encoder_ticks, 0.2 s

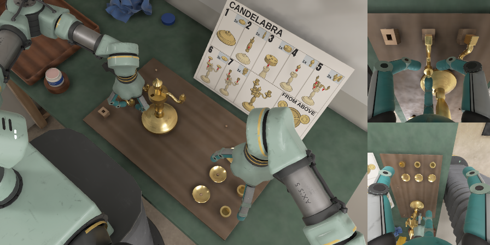R joints 109 61 -87 126 -114 124 53, 368 -280 271, 0 0 -100, -87 48 0, 142, tips 0 -82 147, 70 41 146, -71 41 147. L joints 79 38 -93 116 -135 103 76, 429 154 53, 0 0 -100, 87 50 0, 35, tips 0 25 133, 22 -12 132, -22 -13 133. Torso joints 360. Base. Camera 73 -321 1011, 38 28 -88, 64 -77 3
3290,2737,1054,3485,750,3460,2655,142,0,-82,147,70,41,146,-71,41,147,2945,2482,989,3364,517,3215,2915,35,0,25,133,22,-12,132,-22,-13,133,360,0,0,2048

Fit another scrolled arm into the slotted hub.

3290,2737,1054,3485,750,3460,2655,142,0,-82,147,71,41,146,-71,41,146,2939,2480,987,3360,512,3210,2916,35,0,25,132,22,-13,132,-22,-13,133,360,0,0,2048
